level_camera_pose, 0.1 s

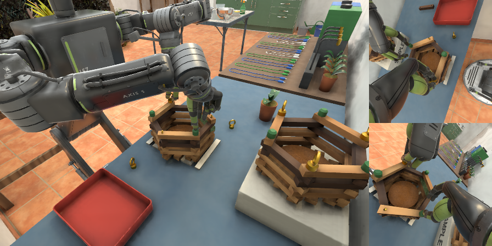R 31 335 436, 0 100 -2, 39 2 92, 33, tips 15 23 124, 23 71 125, 7 71 126, -10 40 66, -22 39 60. L -59 331 582, -12 94 33, -29 -35 89, 2, tips 15 -38 123, 25 -52 125, 7 -59 124, -10 -41 57, -22 -41 52. Base. Camera 482, -2 62 78, 100 3 0
R508584359500600498539502592033t500500500i500500500m500500500r500500500l500500500 L485583396488594533471465589002t500500500i500500500m500500500r500500500l500500500 B500500500

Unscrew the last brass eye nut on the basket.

R508586359500600499539501592034t501499501l500500499 L486583396474594524432465564000t502485494i497509496m499506498r500499499
